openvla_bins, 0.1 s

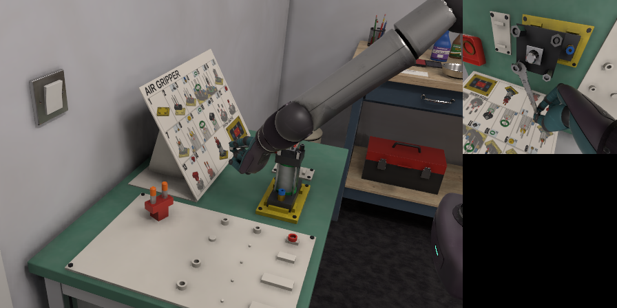R 6 -16 1051, -67 -25 70, 8 91 40, 0, tips 15 41 124, 16 54 125, 6 45 63, -10 43 56, -22 42 51. Base. Camera 588, 6 -89 -46

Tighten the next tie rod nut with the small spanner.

128 125 132 128 138 133 0 128 128 128 128 128 128 128 128 128 128 128 128 128 128 128 128 128 128
